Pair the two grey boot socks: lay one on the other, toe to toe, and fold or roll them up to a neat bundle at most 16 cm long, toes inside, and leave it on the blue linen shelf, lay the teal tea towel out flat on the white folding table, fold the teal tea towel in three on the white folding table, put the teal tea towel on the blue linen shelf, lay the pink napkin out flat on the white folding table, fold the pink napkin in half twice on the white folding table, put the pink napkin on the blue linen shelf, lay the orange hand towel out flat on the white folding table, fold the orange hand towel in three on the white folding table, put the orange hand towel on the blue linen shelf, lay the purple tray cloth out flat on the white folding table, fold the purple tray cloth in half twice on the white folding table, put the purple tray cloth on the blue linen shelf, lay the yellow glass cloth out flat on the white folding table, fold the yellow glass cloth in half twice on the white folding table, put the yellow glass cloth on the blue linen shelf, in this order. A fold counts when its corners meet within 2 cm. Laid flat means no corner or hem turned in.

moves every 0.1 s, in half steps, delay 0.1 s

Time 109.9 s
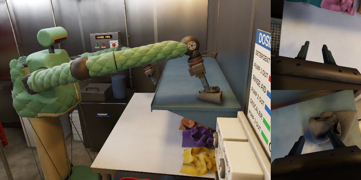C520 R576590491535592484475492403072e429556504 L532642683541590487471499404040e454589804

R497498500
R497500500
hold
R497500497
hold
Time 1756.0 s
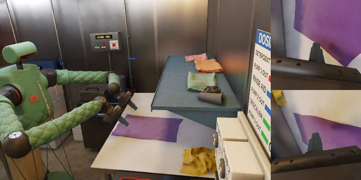C520 R473663554571570492431571508000e355626461 L487663609568570479433571520000e430638744

R439500519 L435498505
R450498515e492500494 L448498506
R464496511 L465498504
R476498506 L479498503
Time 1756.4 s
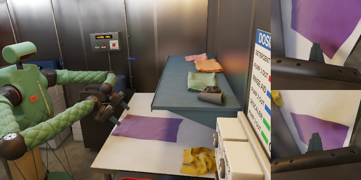C520 R461663557571570492430571508000e351626458 L474663611568570479433571520000e428638747

L487496500
hold
R497498500
hold
hold
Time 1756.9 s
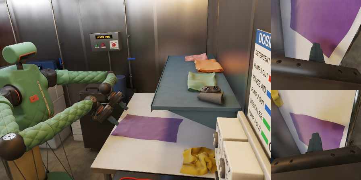C520 R459664558571570492430571508000e350626458 L472663611568571479432571520000e428639747

hold
R500496500 L500498500
hold
L500498500
R499498502
hold
